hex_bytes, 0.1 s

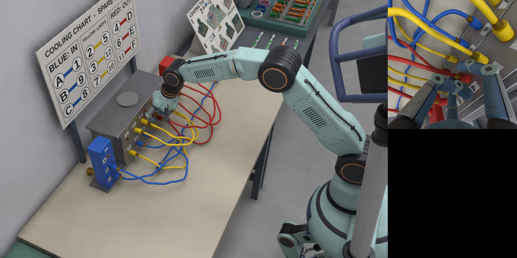R -144 1039 1061, -33 93 15, -85 -36 39, 32, tips 0 28 102, 19 6 141, -21 11 143. Base. Camera 2014, -1 72 69, 100 1 0

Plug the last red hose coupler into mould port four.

7BC8157327EB7E6821F9B8006B38B486583D7DE78E83D7F3800800800
